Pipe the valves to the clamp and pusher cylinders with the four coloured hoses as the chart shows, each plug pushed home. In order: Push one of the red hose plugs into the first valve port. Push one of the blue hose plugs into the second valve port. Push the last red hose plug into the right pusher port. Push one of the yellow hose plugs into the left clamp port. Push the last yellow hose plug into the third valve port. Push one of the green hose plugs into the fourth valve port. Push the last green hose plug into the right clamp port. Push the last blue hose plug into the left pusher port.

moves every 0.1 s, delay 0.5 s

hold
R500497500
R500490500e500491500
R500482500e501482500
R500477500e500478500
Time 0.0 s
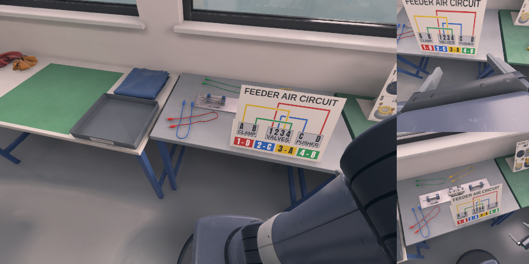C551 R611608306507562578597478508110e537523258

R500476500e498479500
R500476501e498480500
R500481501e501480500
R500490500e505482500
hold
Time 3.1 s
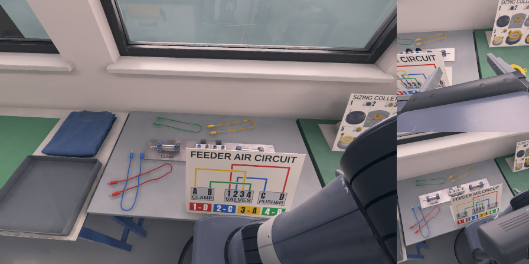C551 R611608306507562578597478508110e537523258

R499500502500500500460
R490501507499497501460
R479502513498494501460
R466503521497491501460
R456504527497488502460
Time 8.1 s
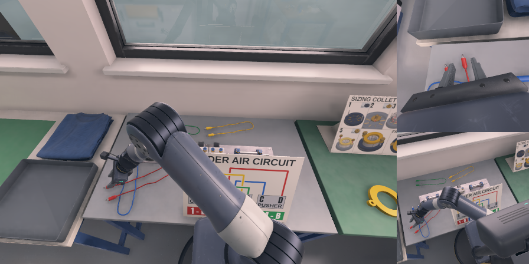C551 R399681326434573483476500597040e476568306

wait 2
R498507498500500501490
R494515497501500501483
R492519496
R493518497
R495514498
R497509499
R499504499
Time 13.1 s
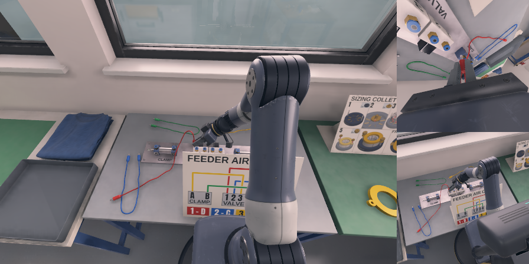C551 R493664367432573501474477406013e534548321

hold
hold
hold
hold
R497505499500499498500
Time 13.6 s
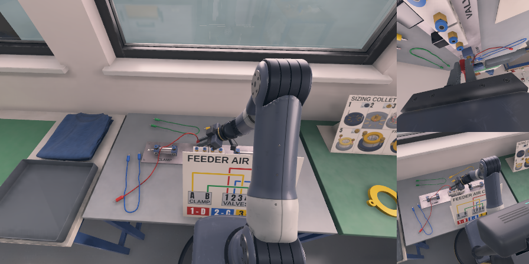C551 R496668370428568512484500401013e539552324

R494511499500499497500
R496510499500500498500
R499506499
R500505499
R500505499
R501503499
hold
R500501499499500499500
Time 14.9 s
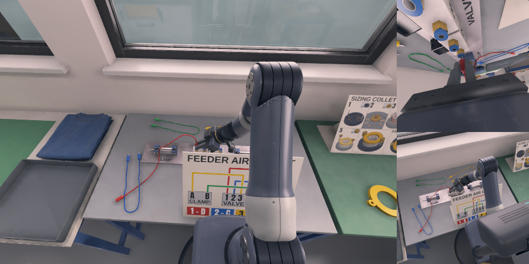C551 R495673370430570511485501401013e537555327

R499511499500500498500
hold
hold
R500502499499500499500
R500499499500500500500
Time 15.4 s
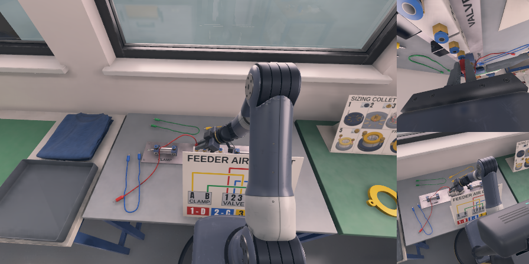C551 R495675370430571511485500401013e537556328

R500498499
hold
hold
R500498499500500501511
hold
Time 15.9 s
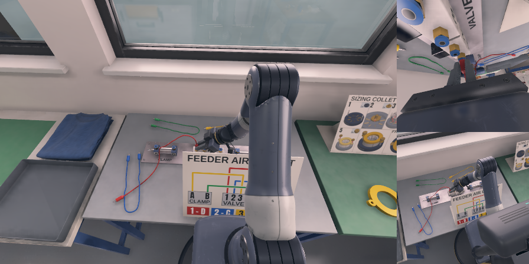C551 R495676370430571511485501401013e537557329

hold
hold
R504495498
R510487497
R512478496502496497500
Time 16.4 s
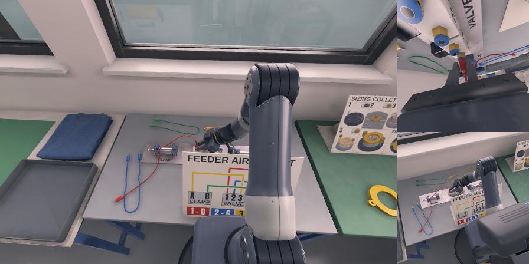C551 R495676369430571511485501401018e537557328

R509471496505491491500
R502468495508488486500
R493470494510485483500
R485473495511483481515
R479475495512483481500
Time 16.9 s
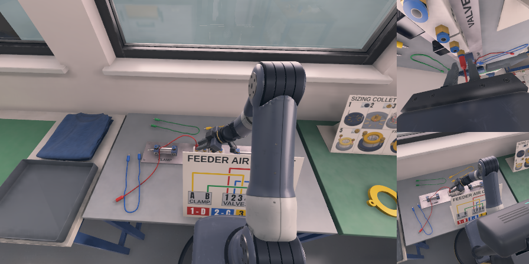C551 R497672369430571511486501401024e538555327

R475478494513483482500
R471482494513483483500
R466488494513483484500
R462494494513482484500
R460500495513482485500
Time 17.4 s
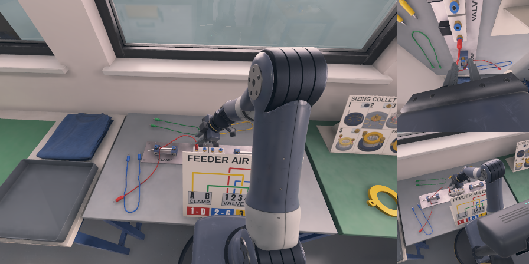C551 R494656367451587509515519403030e532540310

R458505495514482486500
R456510495514481486500
R455513496514481486500
R456517496515481487500
R458520496515481488500
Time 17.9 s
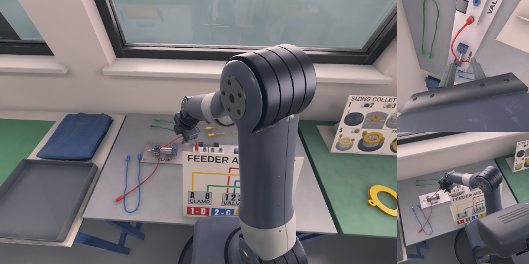C551 R475649364476595521553531421039e519534297

R459522497515481488500
R461524499515481488500
R463526499516480488500
R466527500516480489500
R471527502516481489500
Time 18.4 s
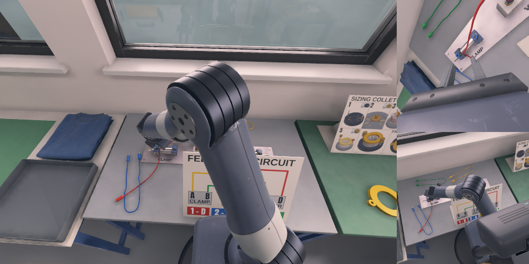C551 R450656361489591541584530456039e501541296

R475529504517480489500
R482525504515483491500
R490518504511487493500
R495509504507492496500
R499504502
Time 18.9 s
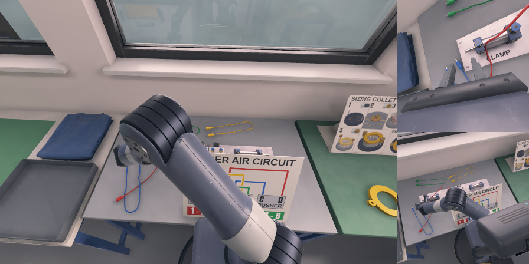C551 R430669360490580560598518493039e480555296

hold
hold
hold
hold
hold
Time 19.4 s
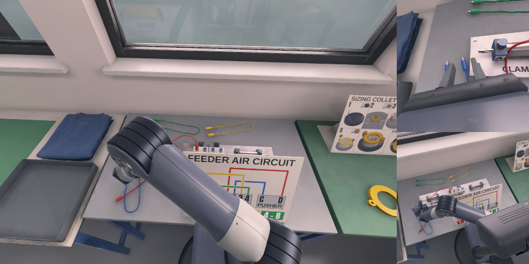C551 R421682362483566573597501522039e469569297

R500506503500500500490
R498513505500499499484
R497516506
R498514506
R499511505
R499507503
R497503501
R494503500
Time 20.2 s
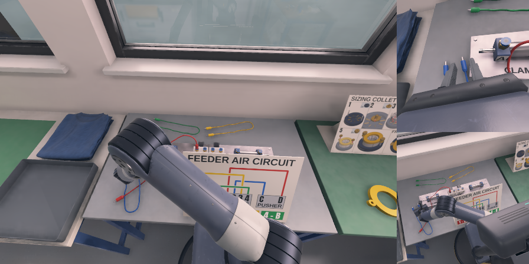C551 R420685363483566573597500523028e468573299

R492504500
R493504500
R494506500
R495507500499499502475
hold
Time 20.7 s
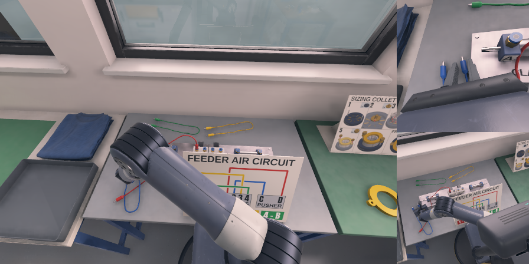C551 R419690365483566574597499523024e466578301

hold
hold
R496507499
hold
hold
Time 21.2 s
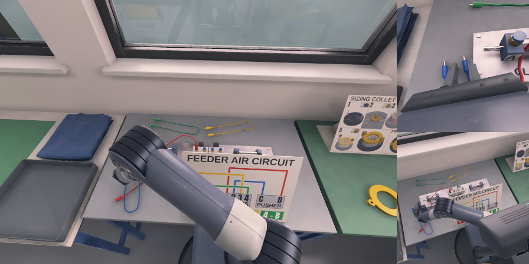C551 R417690365485565574598498522025e465579300

hold
R499503500498499501510
R501501501
hold
R502500500
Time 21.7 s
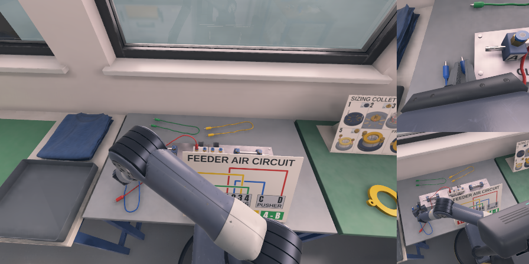C551 R417690365484565575598499522013e465579300

R501502499
R501504500
hold
hold
hold
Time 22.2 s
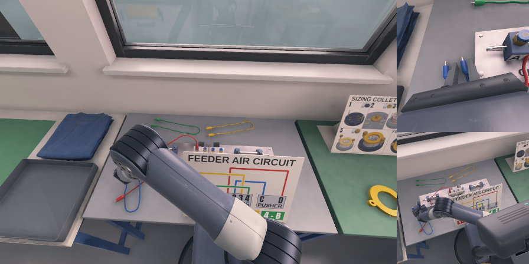C551 R417690365483566573597500523023e466579300

R501499499501500500477
hold
R501500499500500500500
hold
hold
hold
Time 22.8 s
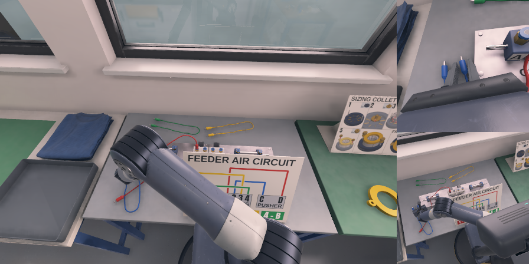C551 R417692366483566573597500523023e465580301

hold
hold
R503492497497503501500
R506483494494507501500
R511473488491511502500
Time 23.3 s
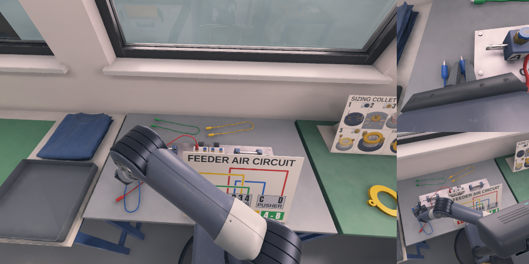C551 R417692365483565574597500523013e465580301

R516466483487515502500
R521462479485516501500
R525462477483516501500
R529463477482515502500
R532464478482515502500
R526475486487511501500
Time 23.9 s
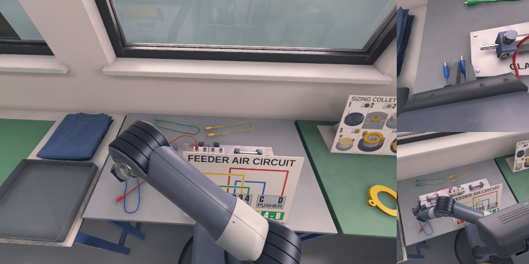C551 R420685363488571569599503513014e468572298

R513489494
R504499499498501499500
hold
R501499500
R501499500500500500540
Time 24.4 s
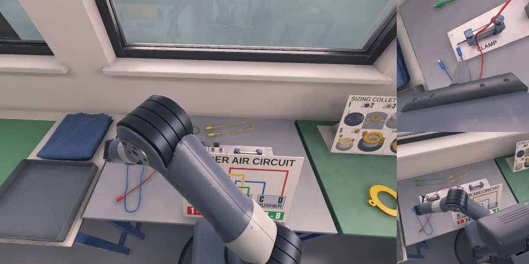C551 R434665352503589546598506483000e483551293

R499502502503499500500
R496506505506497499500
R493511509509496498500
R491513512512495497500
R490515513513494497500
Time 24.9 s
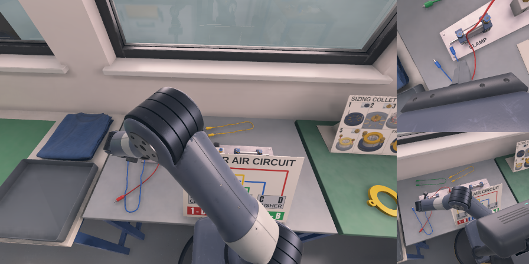C551 R437663350505591540598504478000e485549293

R490516513513494497500
R491519514513494497500
R492521514513494497500
R495520512511495498500
R498516509508497499500
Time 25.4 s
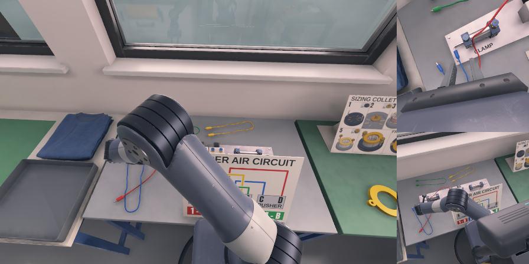C551 R434666353505586550599504483034e480554294

R500508505504498499500
hold
hold
hold
hold
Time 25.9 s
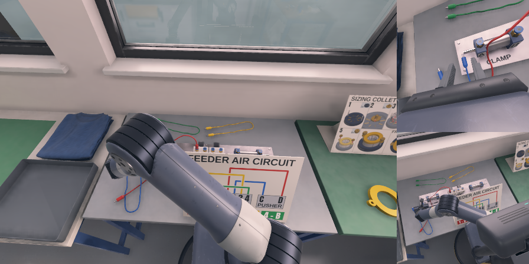C551 R428678361502571571600501496040e471567296

R501506503500500501490
R502514507500500501483
R502517508
R501515508
R501512505
R502508503
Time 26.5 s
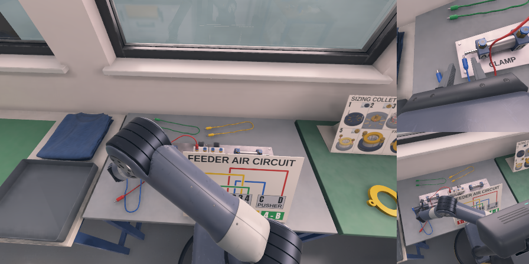C551 R428680363502568573600500498039e469569297

R501504502
hold
hold
R501499499500500500477
hold
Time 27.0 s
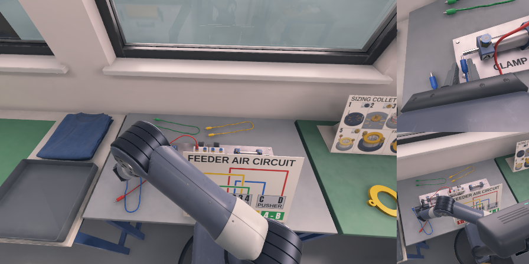C551 R429689367501568573600500498023e467576300

hold
hold
hold
hold
R501493492496504502500
R503484483492508504500
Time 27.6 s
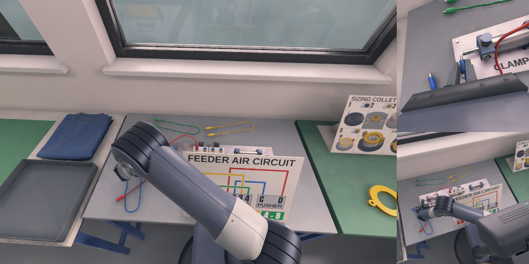C551 R429689367501568573600500498014e467577301

R506474476487512506500
R510467471483516507500
R514463472480517508500
R519462475480517508500
R524463480480517508500
R529464483479516508500
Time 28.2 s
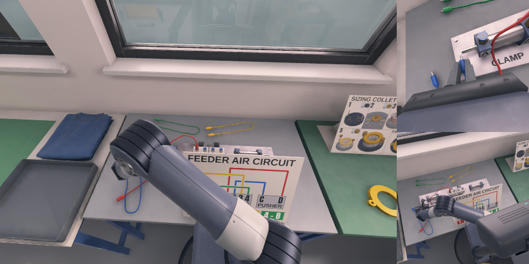C551 R429686363503573569600503492013e468573299

R535466488479516508500
R539470493480515507500
R543475498482514507500
R546479501484513507500
R548483504486512506500
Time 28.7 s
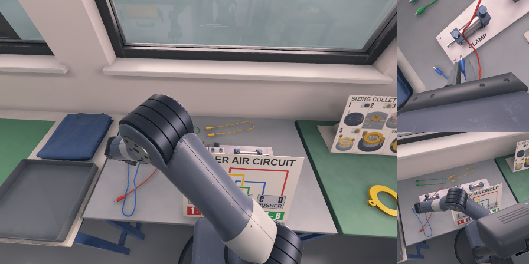C551 R436669351508590542593509463013e483552295

R547487508488511506500
R547491510489510506500
R547494511490510507500
R547497513491511508500
R546499515492511508500
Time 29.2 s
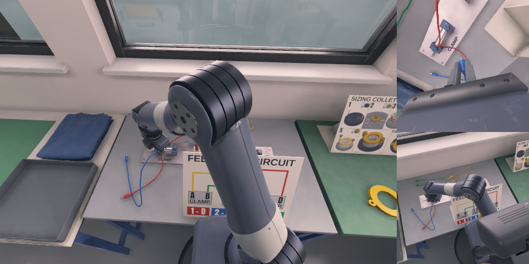C551 R459652348500600503576502435013e504540297

R545503516493511509500
R543507516493512511500
R538515516494513514500
R531524517495513517500
R517534517495513519500
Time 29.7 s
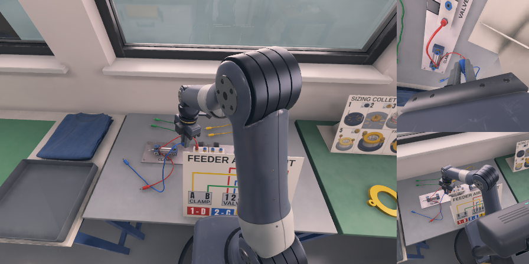C551 R482648353487598485563496422013e520537303

R504539516496514519500
R495532511497511515500
R492522506498507510500
R494511502499504505500
R498503500
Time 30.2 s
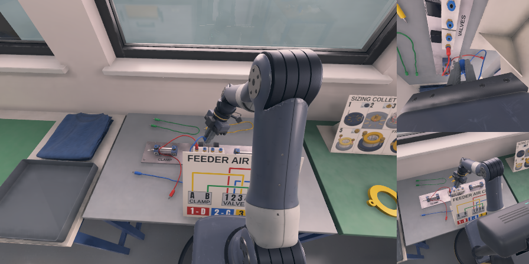C551 R506654364458588478542497409013e535544316

hold
hold
hold
hold
hold
